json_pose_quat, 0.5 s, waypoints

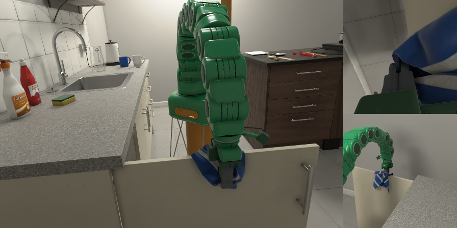R 596 515 820, -1 0 -100, -71 -71 1, 5. Camera 1055 770 1214, -68 -64 -35, -66 74 -8
{"arm": {"position": [0.596, 0.515, 0.820], "rotation": [0.003, 0.924, -0.383, -0.004], "gripper": 0.005}}

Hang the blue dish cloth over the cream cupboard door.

{"arm": {"position": [0.597, 0.516, 0.820], "rotation": [0.005, 0.924, -0.383, 0.000], "gripper": 0.035}}
